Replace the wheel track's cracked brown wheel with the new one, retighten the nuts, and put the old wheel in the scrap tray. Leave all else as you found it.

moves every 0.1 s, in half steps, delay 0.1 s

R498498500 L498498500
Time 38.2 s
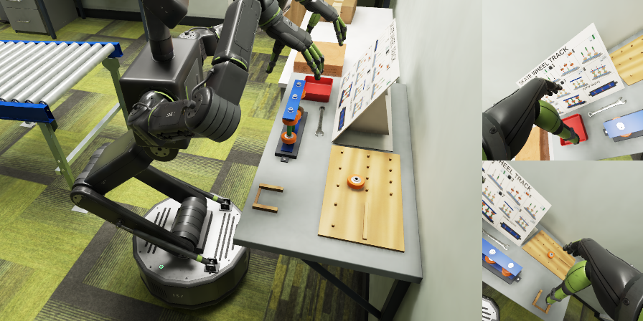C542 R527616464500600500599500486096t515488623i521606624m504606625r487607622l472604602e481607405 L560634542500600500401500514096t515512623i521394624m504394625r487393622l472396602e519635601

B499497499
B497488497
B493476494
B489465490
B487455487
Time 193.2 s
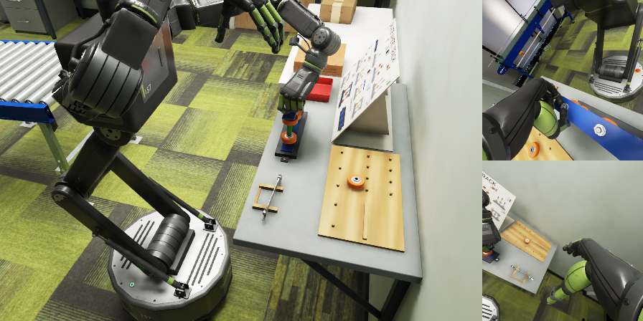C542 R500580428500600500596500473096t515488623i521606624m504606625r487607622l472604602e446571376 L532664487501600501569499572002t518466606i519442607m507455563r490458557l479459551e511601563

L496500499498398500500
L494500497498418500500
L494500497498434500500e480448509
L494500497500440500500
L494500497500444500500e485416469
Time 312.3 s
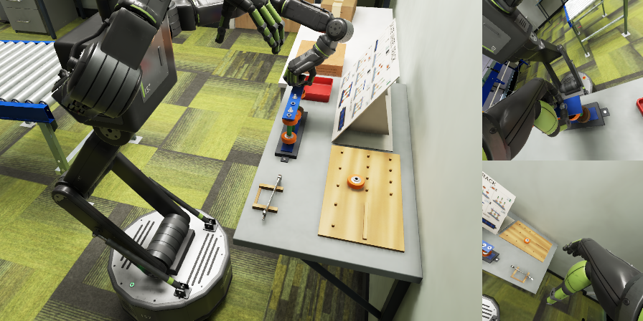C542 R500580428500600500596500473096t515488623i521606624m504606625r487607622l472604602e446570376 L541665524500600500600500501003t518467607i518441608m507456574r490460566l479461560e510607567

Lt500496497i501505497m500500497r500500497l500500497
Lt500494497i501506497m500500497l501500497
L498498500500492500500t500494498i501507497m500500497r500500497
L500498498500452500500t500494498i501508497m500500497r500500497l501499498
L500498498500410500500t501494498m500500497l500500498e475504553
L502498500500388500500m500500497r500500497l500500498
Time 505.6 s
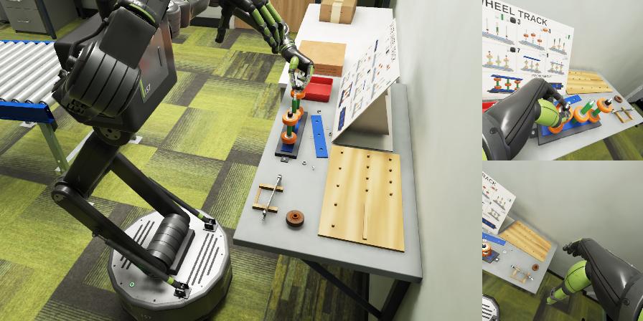C542 R500580429500600500596500473096t515488623i521606624m504606625r487607622l472604602e446570376 L541665527478558421404500527004t515466625i515438626m507456565r490458559l478459553e468614610

Lt500509500i500491500m500500502r500501503l500501502
Li500494500m500499504r500502503l501502503
Lm500500504r501502504l501502503
Lm500500506r500501503l501501503
Lm500501504r500500502
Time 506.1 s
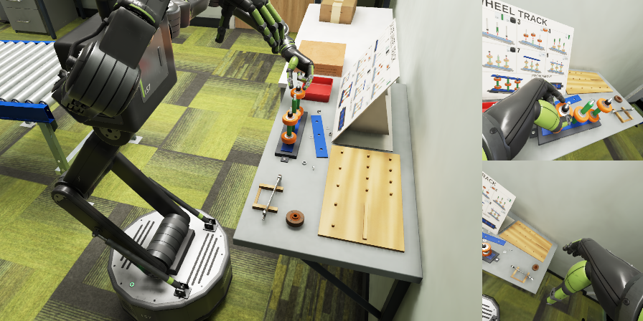C542 R500580428500600500596500473096t515488623i521606624m504606625r487607622l472604602e446570376 L541665527478558421404500527017t515476625i516431625m507456569r490461562l479462556e468614610

Lm500501504r500500502
Lr500500502l500500501
L498494498502500500500
L499476496513500496500r500499501l500499501
L501458496526500492500r500499501l500499501
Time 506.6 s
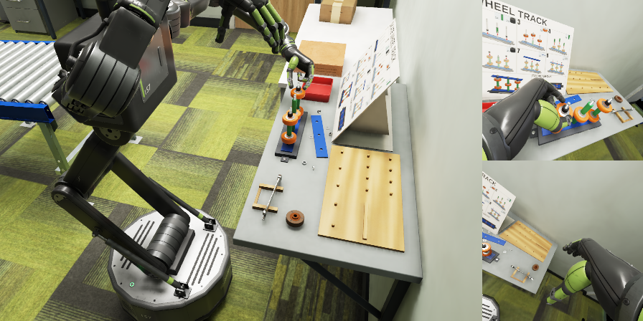C542 R500580428500600500596500473096t515488623i521606624m504606625r487607622l472604602e446570376 L541665527478559422404499527017t515476625i516431625m507457574r490461565l479462559e468614610

L502454500532500491500
L504462503536500490500
L507470505542500489500
L509474508545500487500
L509476510545500487500
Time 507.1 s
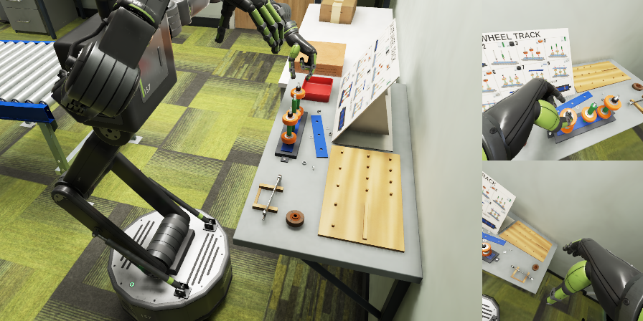C542 R500580428500600500596500473096t515488623i521606624m504606625r487607622l472604602e446570376 L543656529485583446404500527017t515476625i516431625m507457574r490460566l479461559e468611611

L507478507545500487500
L507478505545500487500
L507480505542500489500
L504486503526500492500
hold
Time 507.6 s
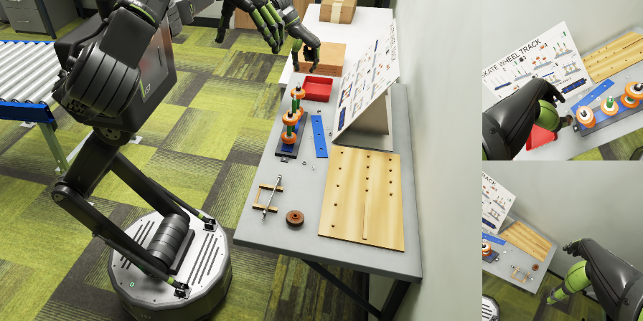C542 R500580428500600500596500473096t515488623i521606624m504606625r487607622l472604602e446570376 L546652533495598482404500527017t515476625i516431625m507457574r490460566l479461559e475608607

L498498500502500498500
hold
L496498499
hold
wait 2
L498492451509498506500e548478467
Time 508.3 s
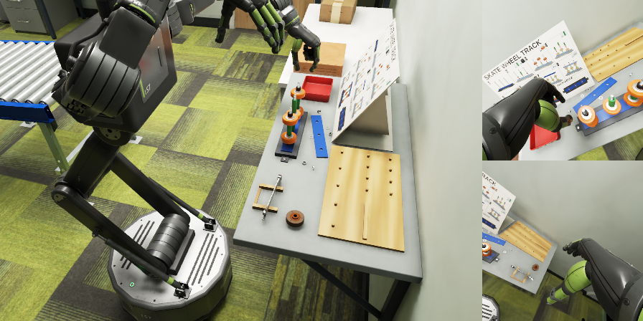C542 R500580428500600500596500473096t515488623i521606624m504606625r487607622l472604602e446570376 L546651533496599483404500527017t515476625i516431625m507457574r490460566l479461559e476608607

L498488402519496509500e595458428
L498488378525496510500
L498492378522496512500
L499496380518494511500
L501502385512492512500
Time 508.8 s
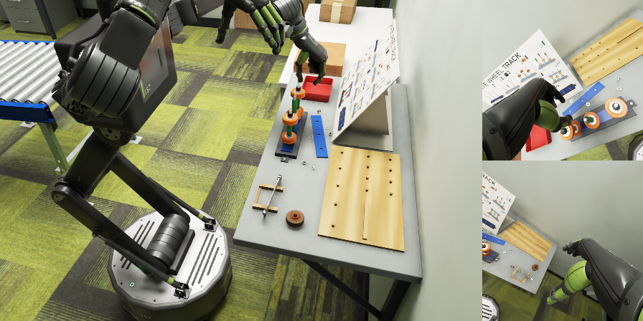C542 R500580428500600500596500473096t515488623i521606624m504606625r487607622l472604602e446571376 L546650507487599500403487522017t515476625i516431625m507457574r490460566l479461559e497599588

L502510387506492515500e560486378
L502514389504492515500e548494380
L502516389502490514500e535498384
L503522393502490514500
L501540405502492514500
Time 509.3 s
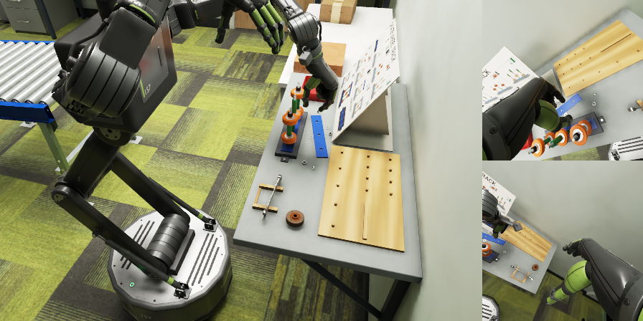C542 R500580428500600500596500473096t515488623i521606624m504606625r487607622l472604602e446570376 L547654477472596504405472513017t515476625i516431625m507457574r490460566l479461559e512596555

L500558425500494510500
L499576457499496504500
L498586486
L498592500e501542492
L496592501
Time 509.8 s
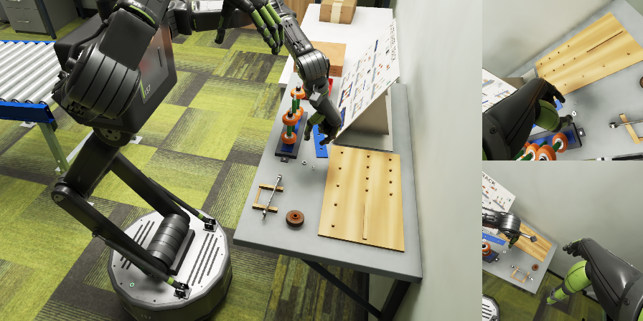C542 R500580428500600500596500473096t515488623i521606624m504606625r487607622l472604602e445570376 L547673463466594503406466509017t515476625i516431625m507457574r490460566l479461559e515606536

L495582503500500500500
L495568503
L493550503
L490528500
L486510500
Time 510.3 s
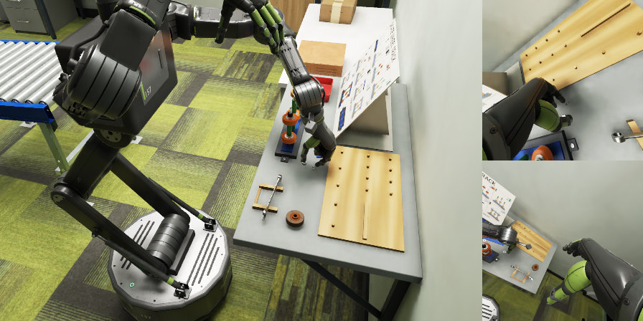C542 R500580428500600500596500473096t515488623i521606624m504606625r487607622l472604602e446571377 L546692463466594504407466509017t515476625i516431625m507457574r490460566l479461559e515616534

L482500499
L482492501
L486484502
L489478502
L489476502
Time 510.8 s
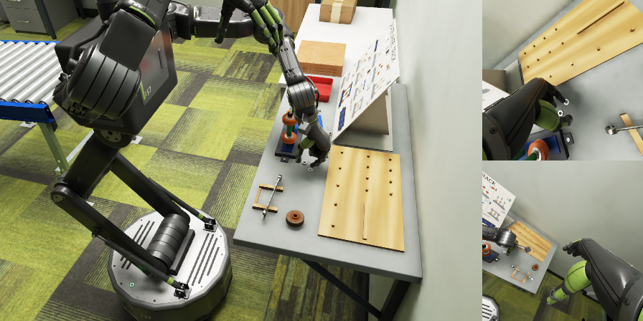C542 R500580428500600500596500473096t515488623i521606624m504606625r487607622l472604602e445571377 L542691462466594503406466509017t515476625i516431625m507457574r490460566l479461559e515616535

L493484503
hold
L498498502
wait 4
L499498504
hold
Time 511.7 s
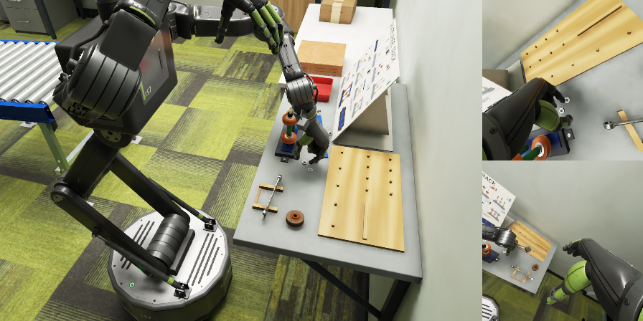C542 R500580428500600500596500473096t515488623i521606624m504606625r487607622l472604602e446571377 L541689463466594503406466509017t515476625i516431625m507457574r490460566l479461559e515615536

hold
hold
Re501494496 L497514504
L495528503
L498530502
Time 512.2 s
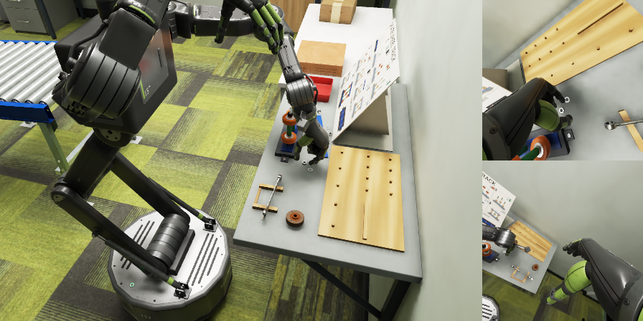C542 R500580428500600500596500473096t515488623i521606624m504606625r487607622l472604602e445571377 L541691463466594504407466509017t515476625i516431625m507457574r490460566l479461559e515615536

L498524502
L498510502
hold
Li499499501
hold
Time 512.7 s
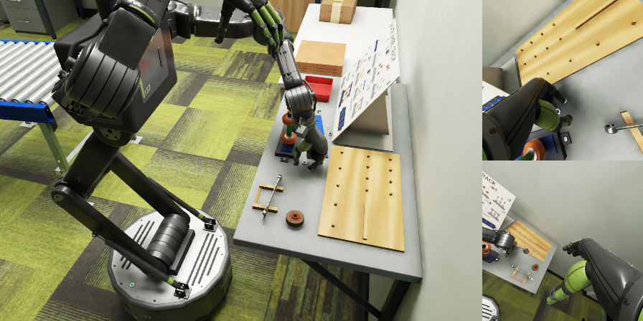C542 R500580428500600500596500473096t515488623i521606624m504606625r487607622l472604602e445570376 L540695463466594503406466509017t515476625i516431625m507457574r490460566l479461559e515618536

hold
L488500500
L478500496
L472500495i500498500
L470500495
L470502495
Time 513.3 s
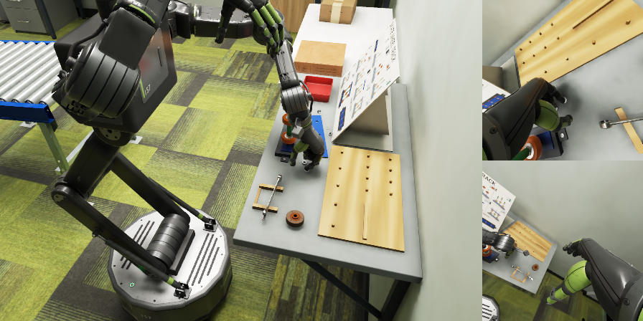C542 R500580428500600500596500473096t515488623i521606624m504606625r487607622l472604602e445570376 L537695462466594503406466509017t515476625i515431626m507457574r490460566l479461559e515618536

L473502493
L473502493
L471502493
L469502493
L470502495e500498490
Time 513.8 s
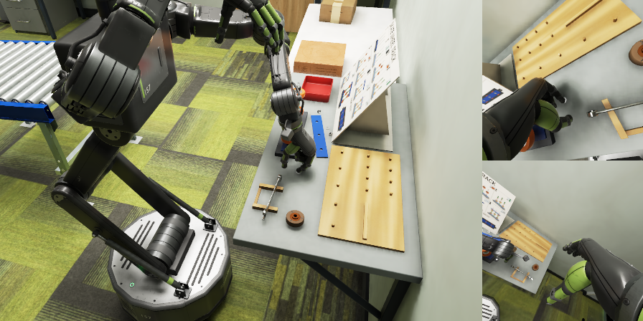C542 R500580428500600500596500473096t515488623i521606624m504606625r487607622l472604602e445570376 L531695460467594503406466509017t515476625i515431625m507457574r490460566l479461559e515618535

L480502497
hold
hold
hold
hold
L497480504
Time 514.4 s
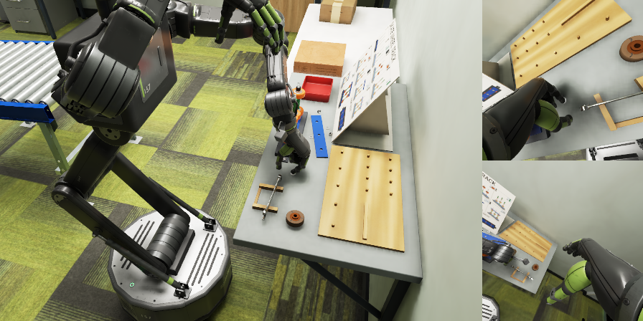C542 R500580428500600500596500473096t515488623i521606624m504606625r487607622l472604602e445570376 L527695459466594503406466509017t515476625i515431625m507457574r490460566l479461559e515617534

L503464505502502500500
L535462510506512501500
L564472519512522502500i500501500
L581480527516526501500
L580486533516526501500
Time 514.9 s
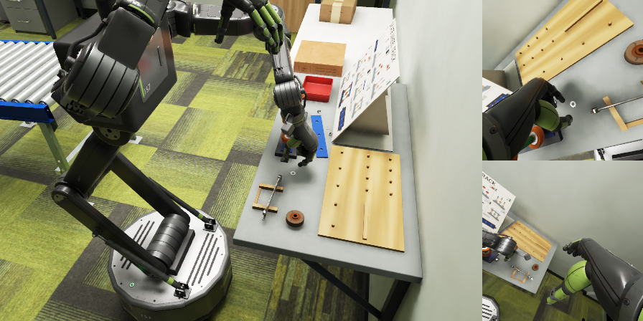C542 R500580428500600500596500473096t515488623i521606624m504606625r487607622l472604602e445570376 L534688462466593511408465515018t515476625i515430626m507457574r490460566l479461559e515614534

L560492544512518502500e501490504
L539498557
L526500565500502498500
L520498566
L515502567
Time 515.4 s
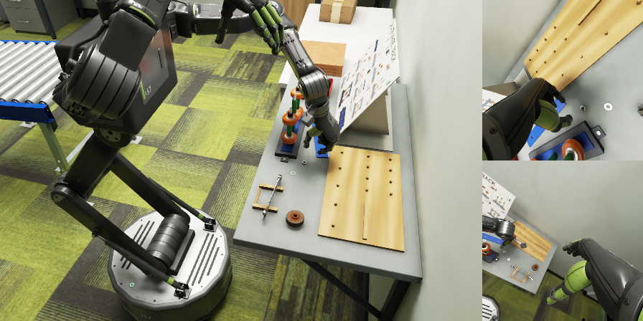C542 R500580428500600500596500473096t515488623i521606624m504606625r487607622l472604602e445571377 L549687475468592523411462524017t515476625i515431626m507457574r490460566l479461559e515612539

L514504563
L508502540
hold
L498498500
hold
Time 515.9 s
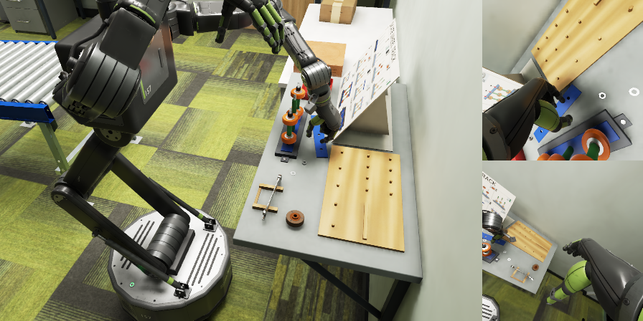C542 R500580428500600500596500473096t515488623i521606624m504606625r487607622l472604602e445571377 L553688487468592523410463525017t515476625i515431626m507457574r490460566l479461559e514612549

hold
hold
L499510496
L497522491
L497524493
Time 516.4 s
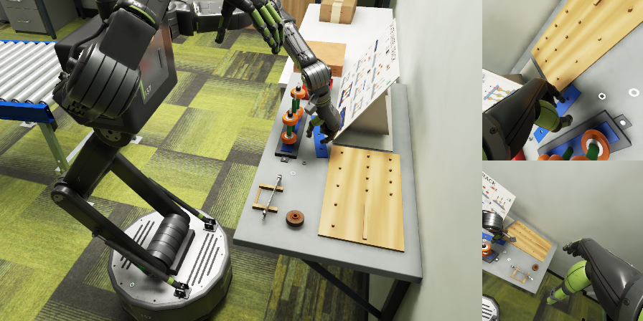C542 R500580428500600500596500473096t515488623i521606624m504606625r487607622l472604602e445571377 L553689486468592523410463524017t515476625i515431626m507457574r490460566l479461559e515613549

L498516498e502506488
L498512502e501504492
L498508502e501504494
L498506502
hold
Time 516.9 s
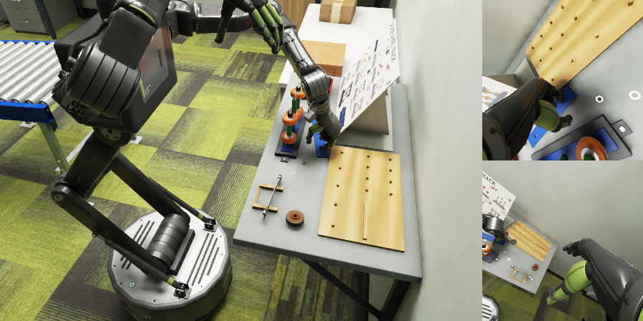C542 R500580428500600500596500473096t515488623i521606624m504606625r487607622l472604602e445570376 L553693485468592523410463524017t515476625i515432625m507457574r490460566l479461559e515615547

Li500498500
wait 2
Li500497501
hold
L493502493i500496501
L490504484
L486504473
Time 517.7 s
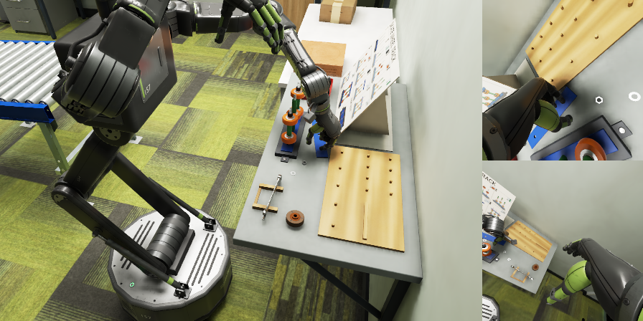C542 R500580428500600500596500473096t515488623i521606624m504606625r487607622l472604602e445570376 L552694484468592523410463524016t515476625i515432625m507457574r490460566l479461559e515615546

L485502469i500495501
L486502463
L486502461
L484504461i500494501
L483502465i499495501
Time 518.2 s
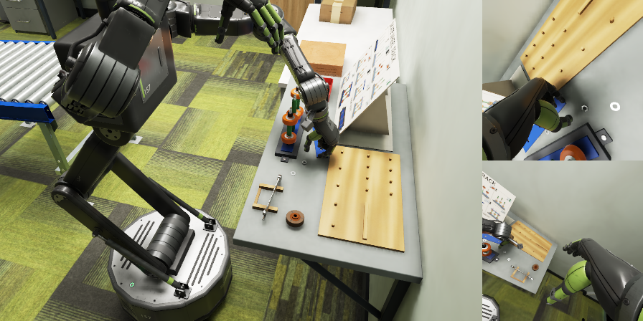C542 R500580428500600500596500473096t515488623i521606624m504606625r487607622l472604602e445570376 L550694475468592523410463524018t515476625i515430626m507457574r490460566l479461559e515616539

L483498465i499500500
L482498463i500501500e498498465
L482500461
L484498461i501502500
L484498461
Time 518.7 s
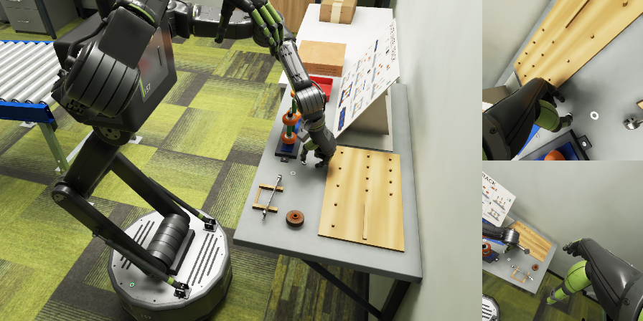C542 R500580428500600500596500473096t515488623i521606624m504606625r487607622l472604602e445570376 L546694465468592523411463524018t515476625i515430626m507457574r490460566l479461559e515616530

L482498461
L482498461
L484498463
L484498463
L482498463
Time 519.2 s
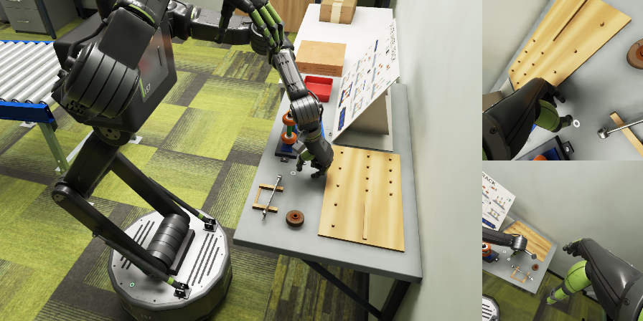C542 R500580428500600500596500473096t515488623i521606624m504606625r487607622l472604602e445570376 L541694454468592523411463524017t515476625i516431626m507457574r490460566l479461559e513618521

L482498463
L484498463e488500460
L485498465
L488496472i499500500
L491498478e489518478
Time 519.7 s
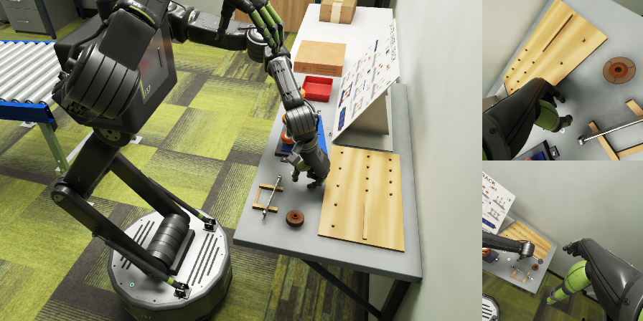C542 R500580428500600500596500473096t515488623i521606624m504606625r487607622l472604602e445571376 L537694443468592523411463524017t515476625i516431626m507457574r490460566l479461559e510619511

L495500483e489522482
L497500491
hold
L498498502
hold
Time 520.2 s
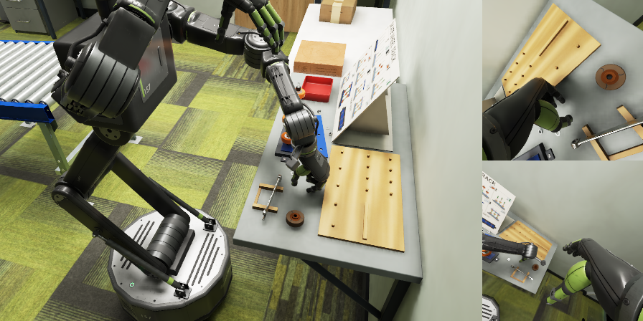C542 R500580428500600500596500473096t515488623i521606624m504606625r487607622l472604602e445570376 L537695440468592523410463524017t515476625i515431626m507457574r490460566l479461559e508622507

hold
hold
hold
Li501499500
L499498504i501499499
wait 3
Li499500501
L501492506505500493500t500507500i499493501
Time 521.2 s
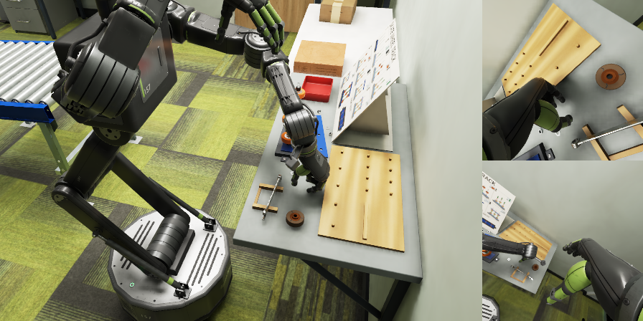C542 R500580428500600500596500473096t515488623i521606624m504606625r487607622l472604602e445570376 L537695440468592523410463524017t515476625i516430625m507457574r490460566l479461559e508622507

L504482515513498480500e498502498
L505474519517498470500e498512498
L506476523519496469500e496516497
L513480534519492469500e498516502
L521490556519488473500e504514511
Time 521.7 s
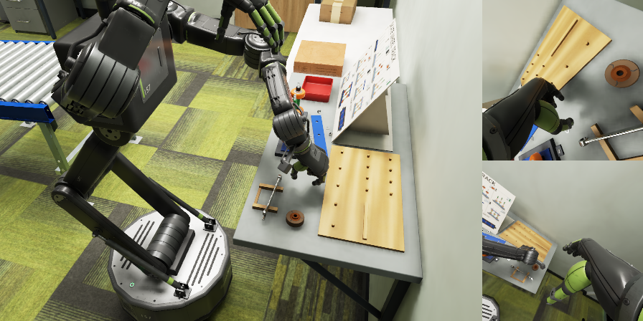C542 R500580428500600500596500473096t515488623i521606624m504606625r487607622l472604602e445570376 L539690444485593533404478519027t515483625i515424626m507457574r490460566l479461559e508623507

L533494572520482477500
L535498581520480477500
L533500580515484480500
L530502576510490487500
L525502573505496495500
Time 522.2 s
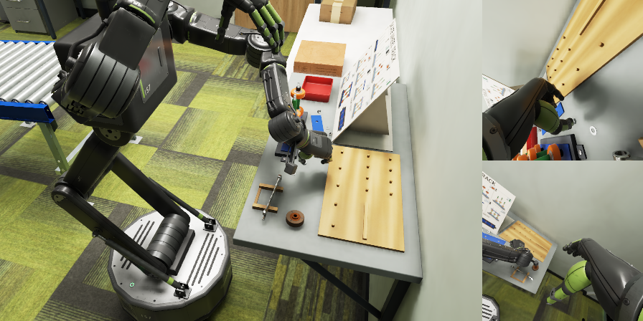C542 R500580428500600500596500473096t515488623i521606624m504606625r487607622l472604602e445570376 L548689462499588548400498503028t515483625i515423626m507457574r490460566l479461559e510625514

L521504570e515492555
L521504570e513492557
L521504568e509494556
L519504568e507496556
L519504568e505496556
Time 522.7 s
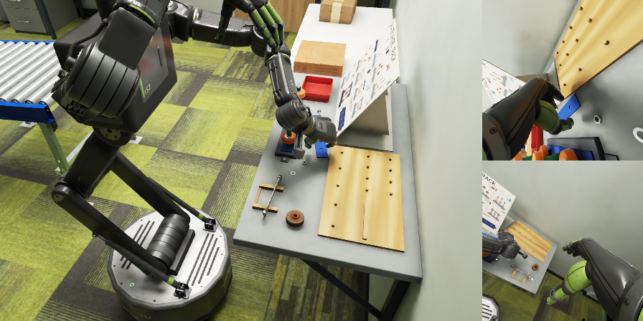C542 R500580428500600500596500473096t515488623i521606624m504606625r487607622l472604602e445570376 L554691481501587550400500501028t515483625i515423626m507457574r490460566l479461559e514623529

L516502553e503496541
L506498527
L499498506
hold
hold
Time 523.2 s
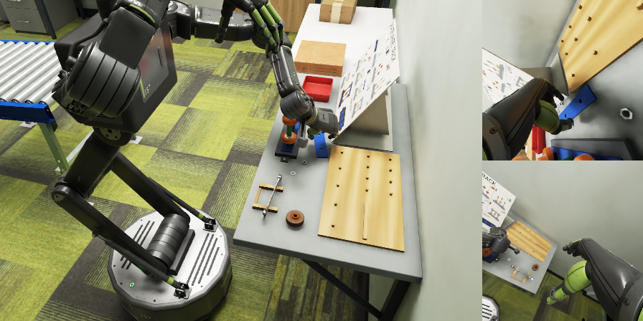C542 R500580428500600500596500473096t515488623i521606624m504606625r487607622l472604602e445570376 L558691492501587550400500501028t515483625i515423626m507457574r490460566l479461559e515622539

hold
hold
L498512502
L496524501502500500500
L496524501
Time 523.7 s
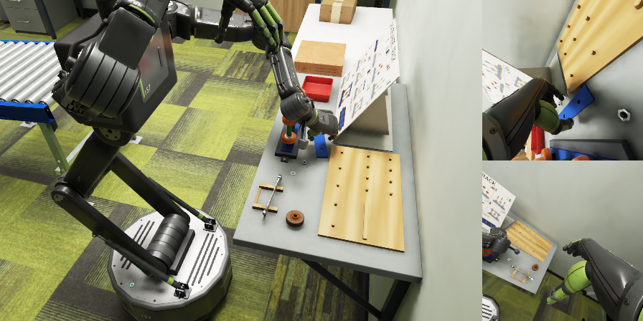C542 R500580428500600500596500473096t515488623i521606624m504606625r487607622l472604602e445570376 L557693492500587550400500501028t515483625i515423626m507457574r490460566l479461559e514623538

L496518499
L498508500
hold
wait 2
Lt500493500i500506500
hold
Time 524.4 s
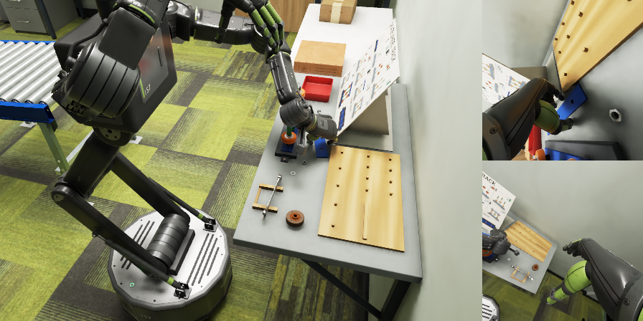C542 R500580428500600500596500473096t515488623i521606624m504606625r487607622l472604602e445570376 L557697492500586551400500501028t515483625i515424626m507457574r490460566l479461559e514625537

Lt500493500i500507500
Lt501494500i501507500
Lt501495500i501508500
L498500502t501495500i501503500
Lt501496499i501507498
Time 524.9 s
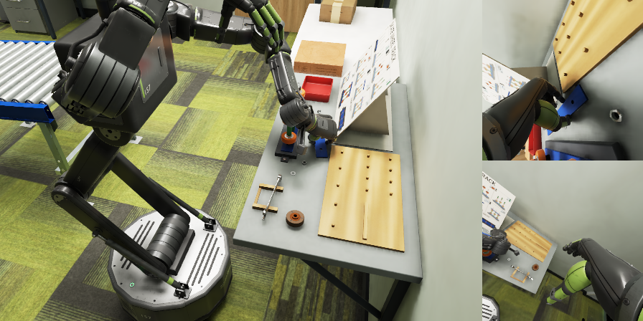C542 R500580428500600500596500473096t515488623i521606624m504606625r487607622l472604602e445570376 L557697491500586550400500501016t515475625i515430626m507457574r490460566l479461559e514625537

Lt501493498i501510497m500500498r500500498l500500498
Lm500500497r500500497l501500497
L496500497m500500497
L494502487500504500500t501494499i501507499m500500497r500500497l501499498
L491504478498508500500t501495499i501507499m500500497r500500497l500500498
L492504476498508502500t501494498i501507498m500500497l500500498
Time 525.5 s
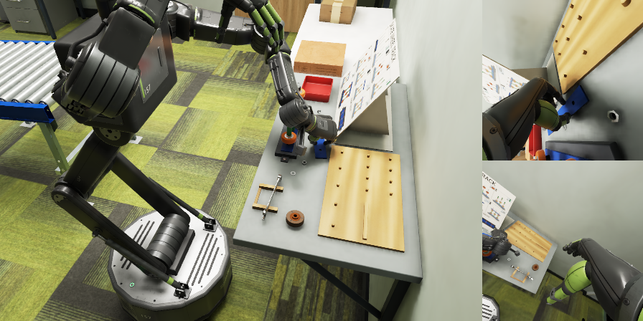C542 R500580428500600500596500473096t515488623i521606624m504606625r487607622l472604602e445570376 L557696490502586551400501503009t514470624i515437625m507457570r490460562l479460556e514625536

L491504478500508502500m500500497r500500497l500500498
L491504478500508500500m500500497l500499498
L491502478500510500500m500500497r500499497l500499498
L491502478500510502500m500500497l500499498
L493502483500508502500
